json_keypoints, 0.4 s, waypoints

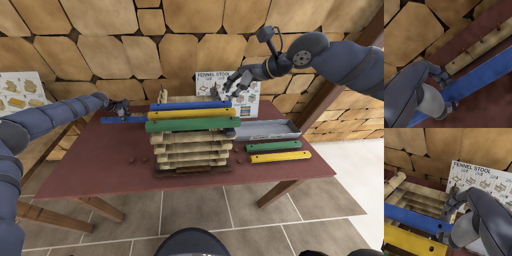R 553 -144 326, -3 52 -85, 100 6 0, 41, tips 15 19 124, 24 75 126, 7 75 125, -10 40 66, -21 39 60. L 723 388 62, 0 0 -100, -100 -6 0, 29, tips 15 -25 124, 24 -68 125, 6 -68 125, -10 -42 56, -22 -42 51. Base. Head -1 45. Camera 132 -1 567, 71 -1 -71, -2 -100 0
{"right": {"points": [557.1, -206.9, 428.6, 522.5, -145.9, 326.4, 583.8, -141.9, 326.5], "thumb": [15.0, 18.7, 124.1], "index": [23.8, 75.1, 125.6], "middle": [6.7, 75.1, 125.3], "ring": [-9.9, 40.3, 65.9], "little": [-21.0, 38.6, 59.9]}, "left": {"points": [723.6, 388.4, 182.2, 699.3, 386.8, 62.2, 747.7, 389.9, 62.1], "thumb": [15.1, -24.5, 123.9], "index": [23.9, -68.0, 125.4], "middle": [5.9, -68.1, 124.8], "ring": [-10.5, -42.5, 56.1], "little": [-21.9, -41.8, 51.2]}, "base": [0.0, 0.0, 0.000], "head": [-0.016, 0.786]}

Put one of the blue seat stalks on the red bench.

{"right": {"points": [556.9, -207.1, 428.6, 522.3, -146.2, 326.5, 583.8, -142.2, 326.6], "thumb": [15.2, 18.3, 124.2], "index": [24.0, 74.3, 124.9], "middle": [6.7, 75.2, 124.6], "ring": [-9.9, 40.3, 65.6], "little": [-20.6, 38.6, 60.0]}, "left": {"points": [722.1, 387.3, 135.3, 705.5, 386.3, 15.3, 739.0, 388.5, 15.3], "thumb": [16.1, -41.5, 119.9], "index": [22.9, -59.0, 123.4], "middle": [5.8, -60.1, 122.8], "ring": [-10.2, -42.4, 56.2], "little": [-21.4, -41.4, 51.5]}}
